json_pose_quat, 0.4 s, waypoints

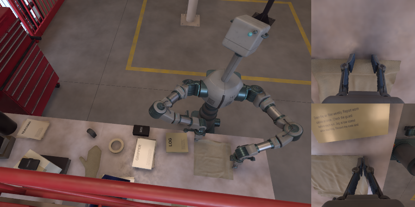R 351 -132 336, 9 1 -100, -100 -2 -9, 2. L 491 137 327, 0 9 -100, 100 -1 0, 45. Base. Camera 940 -355 1727, -53 -7 -84, -12 99 -1
{"right": {"position": [0.351, -0.132, 0.336], "rotation": [0.036, -0.712, 0.701, -0.029], "gripper": 0.002}, "left": {"position": [0.491, 0.137, 0.327], "rotation": [0.035, -0.710, -0.703, -0.032], "gripper": 0.045}, "base": [0.000, 0.000, 0.000]}

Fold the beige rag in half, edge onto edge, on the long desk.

{"right": {"rotation": [0.035, -0.712, 0.701, -0.029], "gripper": 0.000}, "left": {"position": [0.478, 0.137, 0.350], "rotation": [0.030, -0.707, -0.706, -0.028]}}
